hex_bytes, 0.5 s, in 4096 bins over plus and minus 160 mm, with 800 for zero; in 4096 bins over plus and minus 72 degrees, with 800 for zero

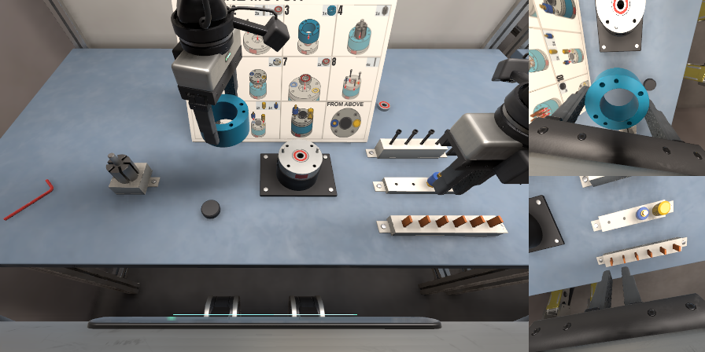R 276 300 176, 1 100 0, 100 -1 0, 17. L -70 275 295, 0 100 0, -26 0 -97, 85. Base. Head 0 57. Camera 437, 0 84 54, 100 0 0

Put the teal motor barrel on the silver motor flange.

800800800800800800D92CBD7238447F58026B6526800800800800800
